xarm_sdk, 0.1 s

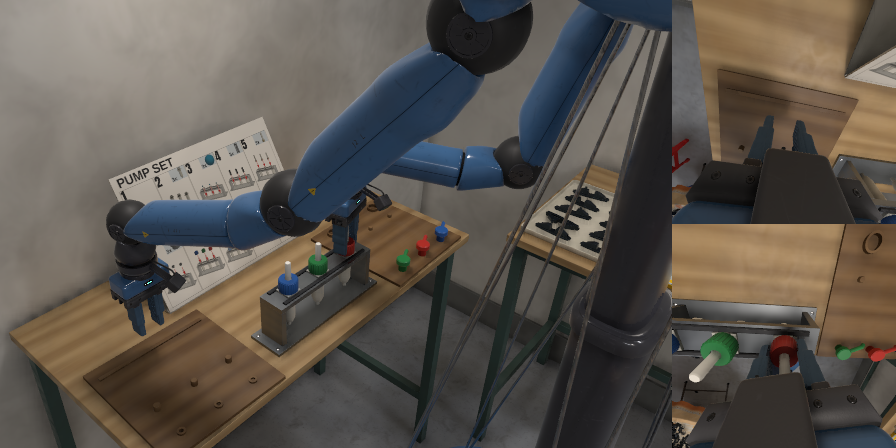R 431 -4 930, -1 0 -100, 24 -97 -1, 37. L 573 394 888, 0 0 -100, 0 -100 0, 30. Base. Camera -261 859 1710, 53 -64 -55, -76 -65 2
right.set_servo_cartesian([430.9, -4.1, 929.7, -179.6, 0.6, 13.9])
right.set_gripper_position(332)
left.set_servo_cartesian([573.0, 394.3, 887.5, 179.9, -0.1, -0.2])
left.set_gripper_position(267)
base.move(0.0, 0.0, 0.0)

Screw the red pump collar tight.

right.set_servo_cartesian([431.0, -3.8, 929.4, -179.6, 0.6, 14.3])
right.set_gripper_position(522)
left.set_servo_cartesian([573.1, 394.3, 887.4, 179.9, -0.2, -0.2])
base.move(0.0, -0.1, 0.0)
